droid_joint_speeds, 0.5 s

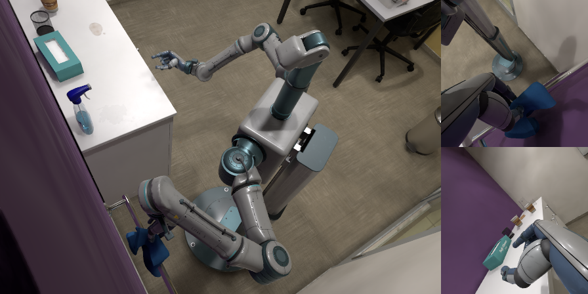R joints 83 44 48 83 -79 60 50, 674 -165 917, 55 83 -6, 83 -55 9, 23, tips 16 19 122, 15 76 123, 6 36 86, -9 31 79, -18 32 70. L joints 87 143 122 133 -10 -148 -60, 150 503 1134, 18 59 -78, 35 71 61, 3, tips 21 -42 119, 21 -61 122, 4 -58 122, -13 -55 120, -28 -57 107. Torso joints 845. Camera -8 662 2075, 15 -48 -87, -83 -54 15

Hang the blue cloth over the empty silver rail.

[0.00, 0.00, 0.00, 0.00, 0.00, 0.00, 0.00, 0.76, 0.000, 0.000, 0.000, 0.000, 0.000, 0.000, 0.000, 0.000, 0.000, 0.000, 0.000, 0.000, 0.000, 0.000, 0.000, -0.03, -0.01, -0.41, 0.15, -0.12, 0.09, 0.05, 1.00, 0.000, 0.000, 0.000, 0.000, 0.000, 0.000, 0.000, 0.000, 0.000, 0.000, 0.000, 0.000, 0.000, 0.000, 0.000, 0.000]
